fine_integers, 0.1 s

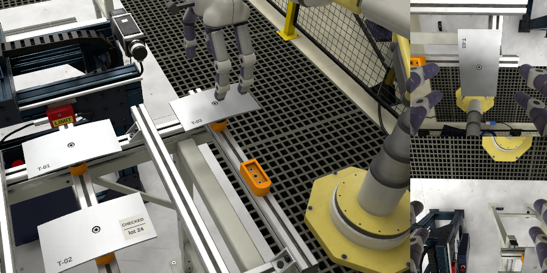R 576 12 236, 0 0 -100, -59 81 0, 202, tips 29 -117 235, 29 116 235, -29 116 235, -29 -116 235. L 697 418 178, 0 0 -100, 56 -83 0, 149, tips 29 88 235, 29 -87 234, -29 -87 234, -29 87 234. Camera 578 1228 783, 12 -68 -72, -98 -18 1
57622,1158,23640,-9731,29868,-3,20170,2948,-11666,23463,2948,11646,23468,-2948,11646,23468,-2948,-11644,23469,69699,41826,17780,-30015,-9173,24,14945,2948,8760,23460,2948,-8745,23441,-2948,-8745,23442,-2948,8697,23442

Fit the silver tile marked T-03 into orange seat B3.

57599,1149,23660,-9734,29868,2,20170,2948,-11659,23465,2948,11635,23473,-2948,11635,23473,-2948,-11635,23473,69702,41819,17180,-30034,-9180,12,14969,2948,8766,23456,2948,-8793,23436,-2948,-8792,23436,-2948,8739,23437
